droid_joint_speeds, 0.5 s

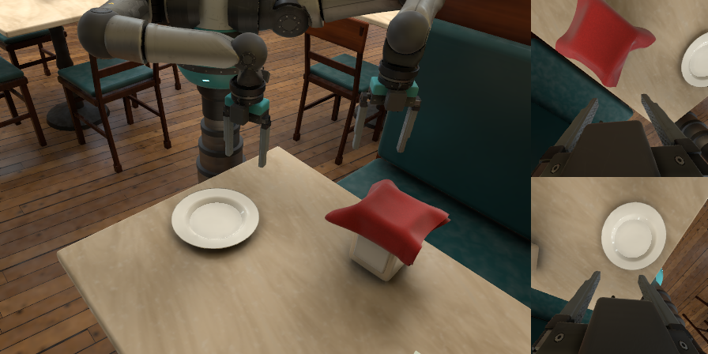R joints 94 3 -93 95 -86 87 -63, 330 103 917, 1 0 -100, -41 -91 0, 70. L joints -22 108 23 106 106 -85 22, 341 377 976, 0 0 -100, 0 -100 0, 80. Torso joints 194. Camera 1052 160 1429, -79 -1 -62, -5 100 5

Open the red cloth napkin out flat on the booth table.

[-0.32, -0.20, -0.30, 0.01, -0.34, -0.27, 0.84, 0.12, 0.00, 0.00, 0.00, 0.00, 0.00, 0.00, 0.00, 0.00, 0.000]
